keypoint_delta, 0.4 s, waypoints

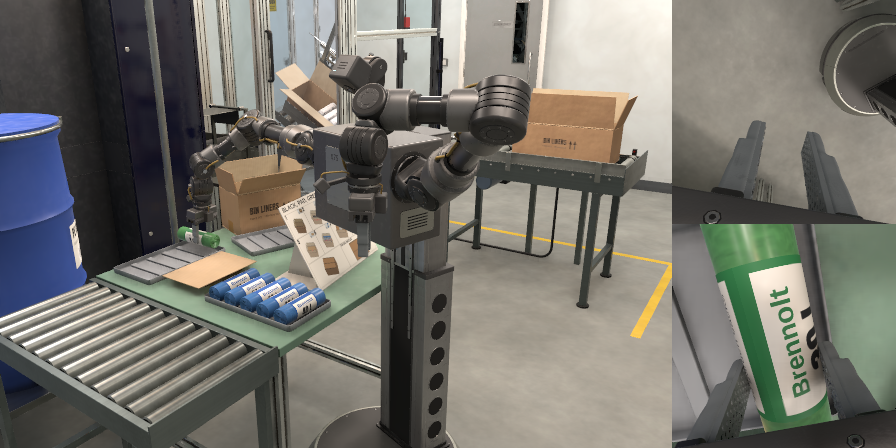R -520 764 2112, -9 99 6, 57 0 82, 53. L 49 435 1126, 0 100 0, 17 0 99, 30. Base. Camera 826, -1 32 95, 100 2 0

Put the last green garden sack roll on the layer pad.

R528358535503500513497500493 L501500499500500501500501501 B500500500
